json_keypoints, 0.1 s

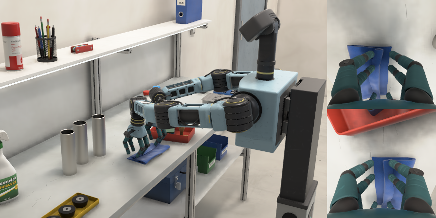R 588 -140 34, 9 -1 -100, -99 5 -9, 30, tips 19 -23 131, 19 23 131, -19 24 131, -19 -23 131. L 594 12 33, 8 -1 -100, 100 -5 8, 30, tips 19 23 131, 19 -23 131, -19 -23 131, -19 23 131. Camera -334 1536 839, 44 -84 -32, -89 -46 1
{"right": {"points": [577.1, -139.0, 153.1, 612.5, -141.0, 35.7, 562.7, -138.5, 31.3], "thumb": [18.6, -23.2, 131.1], "index": [18.6, 23.1, 131.0], "middle": [-18.6, 23.6, 130.7], "ring": [-18.6, -23.5, 131.2]}, "left": {"points": [584.1, 13.1, 152.5, 619.0, 11.1, 35.0, 569.0, 13.5, 30.8], "thumb": [18.5, 23.4, 131.0], "index": [18.6, -23.1, 130.9], "middle": [-18.6, -23.5, 130.8], "ring": [-18.6, 23.3, 131.0]}}

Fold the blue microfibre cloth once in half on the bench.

{"right": {"points": [587.4, -139.9, 155.9, 633.3, -141.9, 42.2, 583.9, -139.4, 33.3], "thumb": [18.6, -23.0, 131.0], "index": [18.6, 23.7, 131.0], "ring": [-18.6, -24.3, 131.5]}, "left": {"points": [594.9, 11.7, 154.3, 640.2, 9.8, 40.4, 590.8, 12.1, 31.8], "thumb": [18.5, 24.2, 130.7], "index": [18.6, -22.9, 130.9], "middle": [-18.6, -23.7, 130.9], "ring": [-18.6, 23.2, 131.1]}}
